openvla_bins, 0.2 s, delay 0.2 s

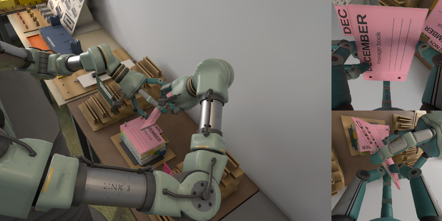R 12 -25 843, -43 24 87, 3 -96 28, 0, tips 0 -4 146, 11 7 146, -5 4 145. L -17 -14 883, 76 61 21, -62 57 54, 118, tips 0 67 146, 58 -35 147, -58 -34 147. Base. Camera 870, 5 -68 -73

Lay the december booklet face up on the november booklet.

128 128 128 128 128 128 0 128 114 139 145 139 144 112 138 145 128 128 128 128 128 128 183 128 128 128 128 128 128 130 129 128 128 128 128
